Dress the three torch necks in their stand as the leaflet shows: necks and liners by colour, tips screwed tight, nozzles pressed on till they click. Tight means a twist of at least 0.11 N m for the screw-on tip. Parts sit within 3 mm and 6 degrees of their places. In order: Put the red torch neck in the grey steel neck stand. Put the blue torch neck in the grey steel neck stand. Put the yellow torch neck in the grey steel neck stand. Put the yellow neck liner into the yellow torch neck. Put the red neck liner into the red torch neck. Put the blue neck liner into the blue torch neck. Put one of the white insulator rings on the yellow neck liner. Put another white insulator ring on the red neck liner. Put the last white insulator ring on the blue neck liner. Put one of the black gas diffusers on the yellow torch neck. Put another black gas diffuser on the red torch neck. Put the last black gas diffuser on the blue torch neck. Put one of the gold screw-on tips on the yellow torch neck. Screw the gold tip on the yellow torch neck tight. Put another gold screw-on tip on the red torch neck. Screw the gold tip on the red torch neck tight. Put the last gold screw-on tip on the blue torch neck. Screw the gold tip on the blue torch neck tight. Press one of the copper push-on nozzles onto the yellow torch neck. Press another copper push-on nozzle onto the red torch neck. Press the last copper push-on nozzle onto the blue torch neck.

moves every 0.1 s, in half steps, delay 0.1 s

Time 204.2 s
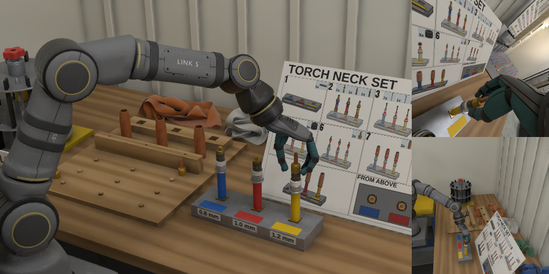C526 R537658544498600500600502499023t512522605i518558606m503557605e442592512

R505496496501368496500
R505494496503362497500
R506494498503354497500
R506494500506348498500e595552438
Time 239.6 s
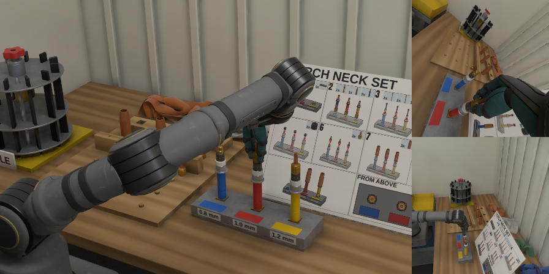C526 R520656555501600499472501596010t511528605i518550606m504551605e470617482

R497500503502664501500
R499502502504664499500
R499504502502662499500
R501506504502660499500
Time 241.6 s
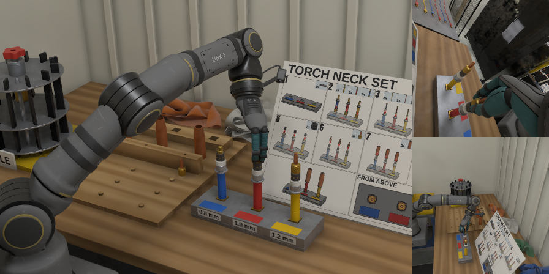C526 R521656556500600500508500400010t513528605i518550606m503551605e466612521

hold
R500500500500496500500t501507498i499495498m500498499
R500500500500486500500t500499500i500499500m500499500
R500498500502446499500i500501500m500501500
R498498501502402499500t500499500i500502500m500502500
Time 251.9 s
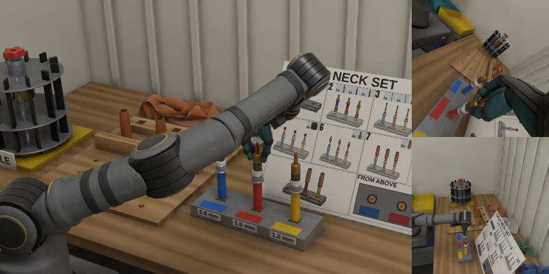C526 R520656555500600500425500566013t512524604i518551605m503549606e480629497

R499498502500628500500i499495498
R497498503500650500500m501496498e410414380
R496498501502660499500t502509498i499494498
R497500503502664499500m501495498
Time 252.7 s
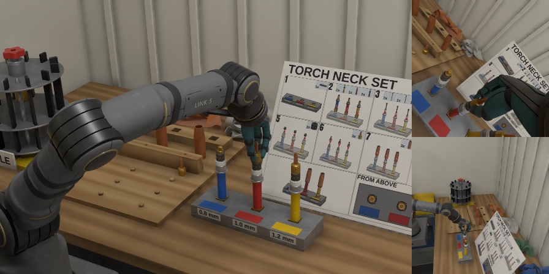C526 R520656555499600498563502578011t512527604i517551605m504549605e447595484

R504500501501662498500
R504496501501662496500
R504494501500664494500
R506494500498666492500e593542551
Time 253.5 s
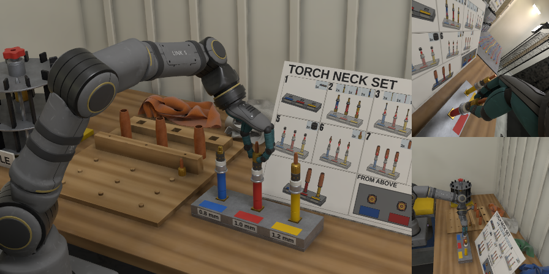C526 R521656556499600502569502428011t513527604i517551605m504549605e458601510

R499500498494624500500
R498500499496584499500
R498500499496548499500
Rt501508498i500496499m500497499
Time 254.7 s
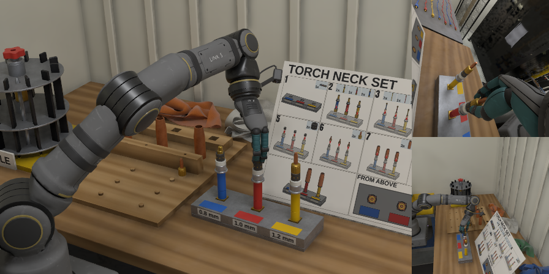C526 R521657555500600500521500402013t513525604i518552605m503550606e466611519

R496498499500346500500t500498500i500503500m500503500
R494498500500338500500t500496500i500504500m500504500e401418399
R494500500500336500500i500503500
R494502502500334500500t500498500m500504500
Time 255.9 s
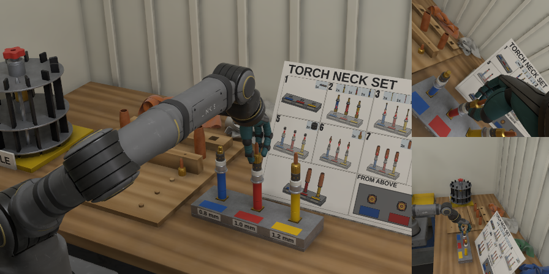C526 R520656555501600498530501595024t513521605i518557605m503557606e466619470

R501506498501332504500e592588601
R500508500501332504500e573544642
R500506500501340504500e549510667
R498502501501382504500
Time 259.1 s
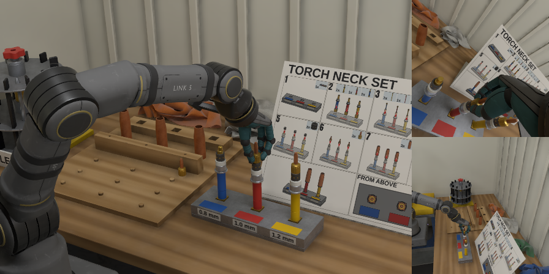C526 R520657555497600498584503554010t512527604i517551605m504550605e442591491

R504494501501656496500
R504494501500660494500
R506494500498664492500e593544545
R508496500496666493500e624568549
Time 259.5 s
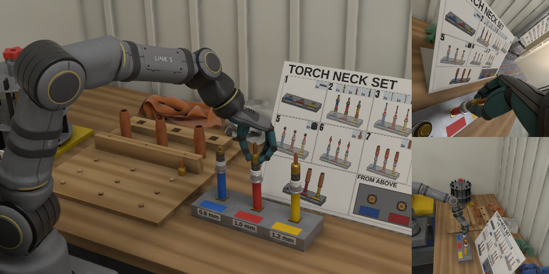C526 R520657556497600501597504476011t512527604i517551605m504550605e443591503

R508496498496666493500e630586563
R506496498496666495500e615596584
R501498498495650497500
R498500499496628499500
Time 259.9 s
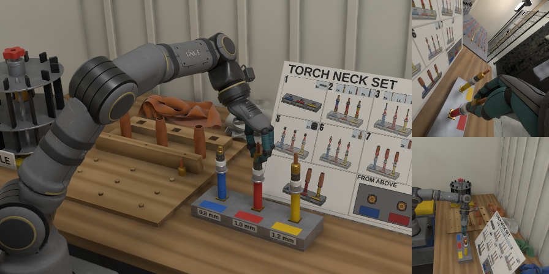C526 R521657555500600502546502411011t512527604i517551605m504550605e461604513

R496500499496588501500
R496500501496550501500
Rt502509497i500496499m500497499
Rt502507498i500497499
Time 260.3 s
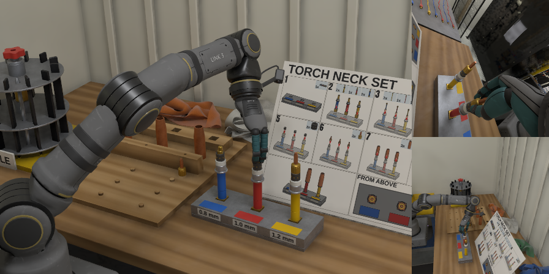C526 R521657555500600501510501401011t512527604i517551605m504550605e466611520

R500498500
hold
Rt501506498i500497499m500497499
R500498500500498500500t500502500i500499500m500499500
R500498500500492500500t500499500i500501500m500501500
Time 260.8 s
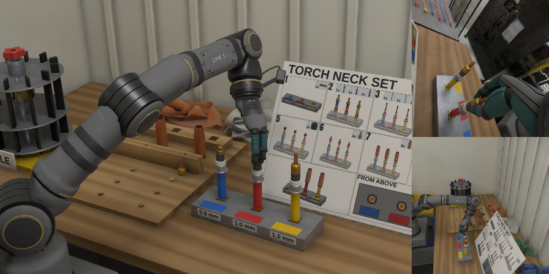C526 R521657555500600500509500400011t513527604i518552605m504551605e466612521

R500498500500456500500t500499500m500501500
R500498500502410499500t500499500i500502500m500502500
R500498500502370499500t500498500i500502500m500503500
R498498501500348500500t500496500i500504500m500505500e417408403
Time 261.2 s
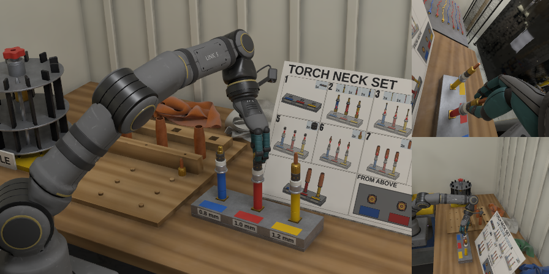C526 R521657555500600501542501409016t513525605i518554605m504553606e462605514

R496498501499338498500i500503500
R494500502498336499500
R494502500500336500500
R494504500498336501500t500499500i500501500m500501500
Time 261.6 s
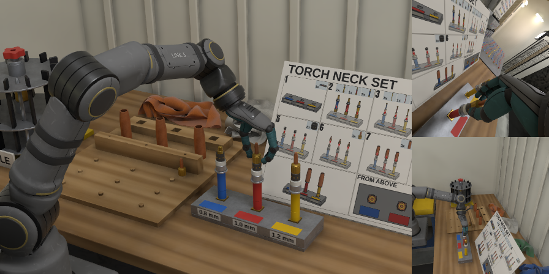C526 R520657556499600500596501472022t513522605i518557605m504557605e448593499

R496502499500334500500
R500498500501334498500
R501490498506336498500e594616339
R505488496506336498500
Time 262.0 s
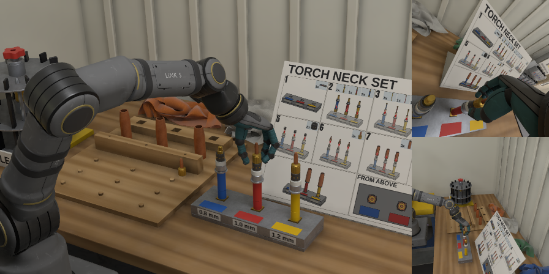C526 R519658556498600497584503555024t513521605i518557605m504558605e450598481

R505490495506336498500
R505496496504334501500
R505502496505334503500
R503506497504334505500e599600587
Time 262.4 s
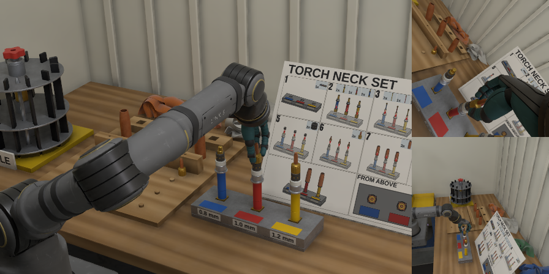C526 R520656555501600498513502599024t513521605i518557605m504558605e468622471

R502508499502332506500e579558634
R500508500501336504500e559524666
R499502502501370504500e533510649
hold
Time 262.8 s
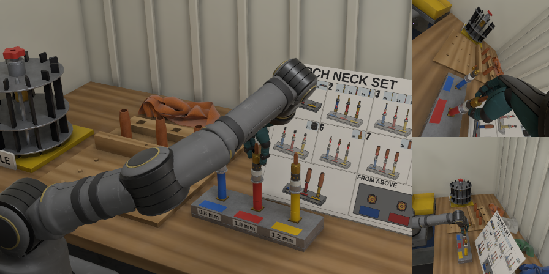C526 R521657555501600500435501576024t513521605i518557605m504558605e479629491

R496496501501462502500
hold
hold
hold
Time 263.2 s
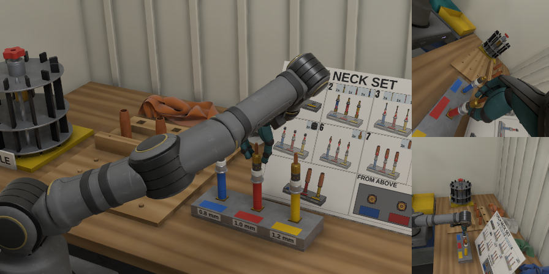C526 R520657555500600500424500565024t513521605i518557605m504558605e480629497

Rt500502500i500499500m500498500
Rt500506500i500496500m500495500
Rm500495500
Rt500505500i500495500m500494500
Rt500505500i500495500m500494500
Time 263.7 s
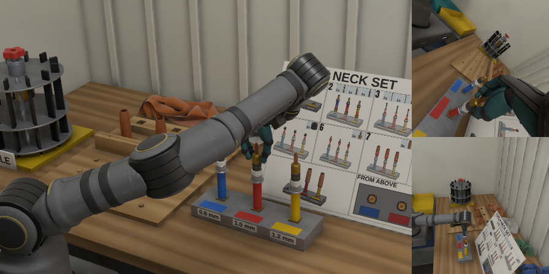C526 R520657555500600500424500565015t513526605i518554605m504553606e480629498

Rt500500499i500495500m500494500
Rt500502499i500499499m500499499
Rt500507498i499497499m500499499
Rt501513496i499496498m500499498
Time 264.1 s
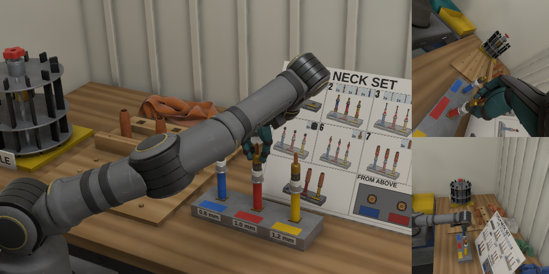C526 R520657555500600500424500565013t513525605i518552605m503550606e480629498

Rt501510498i499496499
R500500500500502500500m500497499
R500500500500522500500i500494498
R500500500500550500500
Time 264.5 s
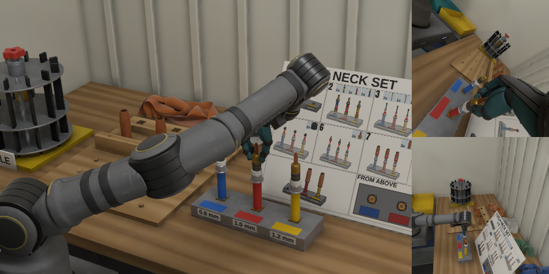C526 R520657555500600500424500565011t513528604i517553605m503551605e480629497

R500500500500590500500
R498498501500622500500t501509497
R497498503500646500500t501510496m500496498
R497500503502658501500t502511496i499494498
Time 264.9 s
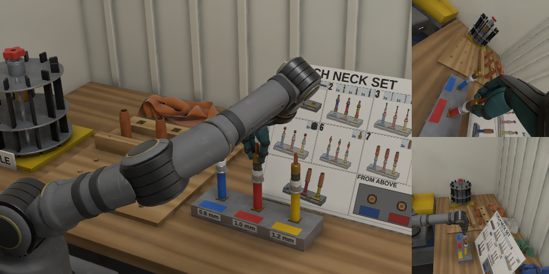C526 R520657555501600499451501587011t512528605i518552605m503551606e476625486

R497500503504662501500
R497500503504664501500m501496498
R499502502504664499500
R499506502502664499500
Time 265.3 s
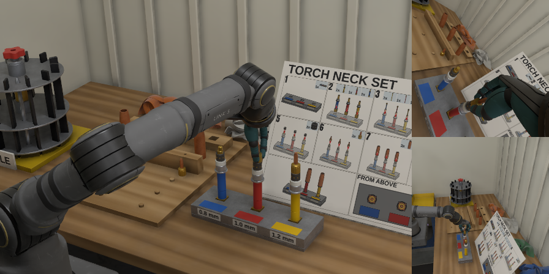C526 R520656555499600499541501591010t512528604i518552605m503551605e455603476

R501506502500662500500
R502500501501662498500
R504496501501662496500
R506494500500664494500
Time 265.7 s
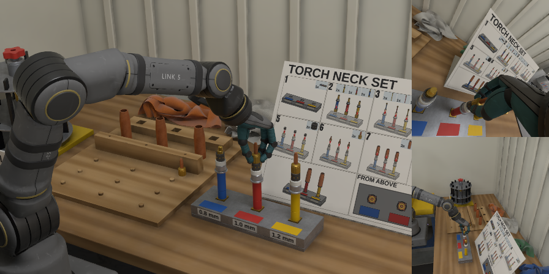C526 R519658556497600499595504530010t512528604i517551605m504550605e439589499

R506494500498664492500e583538554
R508496500498666492500e617562555
R506496500496666495500
R504498499497666497500
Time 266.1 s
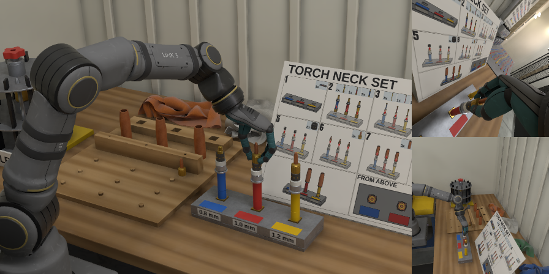C526 R520657556498600502586502448011t512528604i517551605m504551605e452596506

R502498499495652497500
R498500499494630500500e575590581
R498500499494592500500
R498500499496554501500
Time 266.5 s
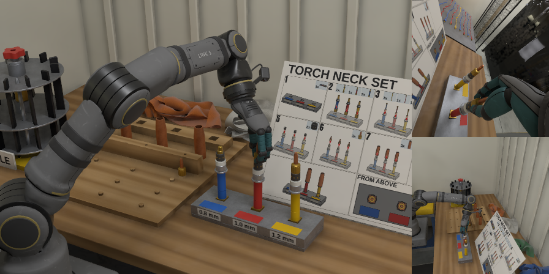C526 R521657556500600502532502405011t512528604i517551605m504551605e463606516

Rt503510497
hold
hold
hold
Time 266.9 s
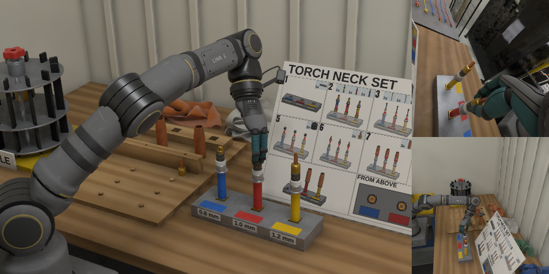C526 R521657555500600500509500400011t513528604i517551605m504551605e466612520

R498498501499494498500t502509498
R498498501502486493500t501504499i500498499m500498499
R494498500505462482500t500499500i500501500m500501500
R489496497508438471500
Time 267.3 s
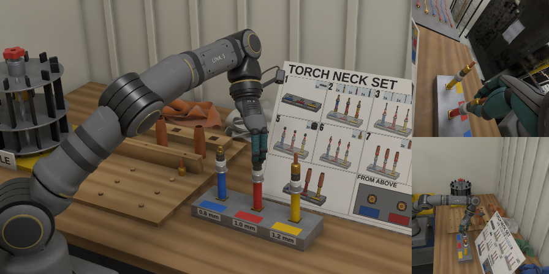C526 R521657555501600500511500401011t513527604i517551605m504551605e466611520

R485496492516414460500t500499500i500502500m500502500
R482496486521400455500t500498500i500502500m500503500
R483500482527396457500t500496500i500504500m500504500
R482506480529398463500t500494500i500505500m500506500
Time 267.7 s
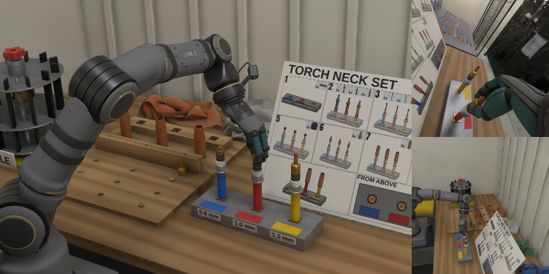C526 R520656555517598511546502411015t513525604i518554605m504553605e455598507

R486514481528410474500i500503500
R493516483524426481500i500502500e340474553
R500514485523440485500t500499500e395492548
R507504488523448485500
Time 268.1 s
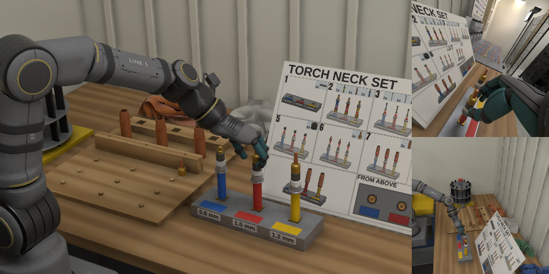C526 R517657553521591535584502445026t513520604i518558605m504559605e426587505

R509496487525454485500
R509494489518466489500
R508496492510480491500
R507498496
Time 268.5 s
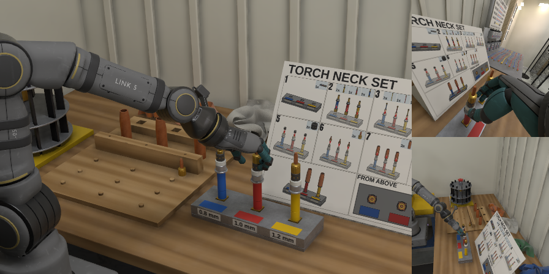C526 R518658552515584551595501470027t513520604i518558605m504559605e419586506

hold
hold
hold
Rt500498500i500502500m500496500
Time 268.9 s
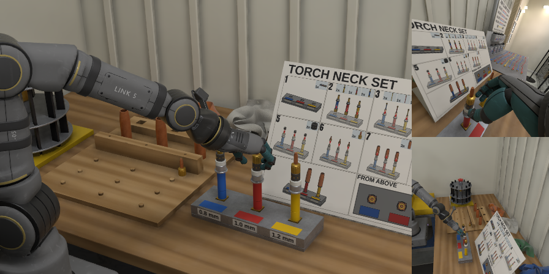C526 R518658551515584552596500472027t513520604i518558605m504559605e420586506

Rm500485496
Rm500482491
Rm501482490
Rm501485489
